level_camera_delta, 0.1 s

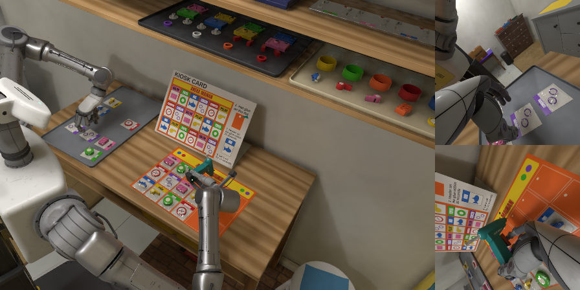R 3 959 870, -74 0 67, 32 88 35, 43, tips 14 26 137, 28 107 136, 5 64 129, -14 65 127. L -475 991 1153, 0 100 -3, 56 2 82, 54, tips 13 -16 134, 25 -86 135, 7 -86 135, -11 -43 71. Base. Camera 1063, 6 68 74, 100 -9 0

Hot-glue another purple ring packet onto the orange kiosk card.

R500500500500500500485t508542486m501484491r502483492 L498507503501503500501t500500500m500501500r500500500 B500500500
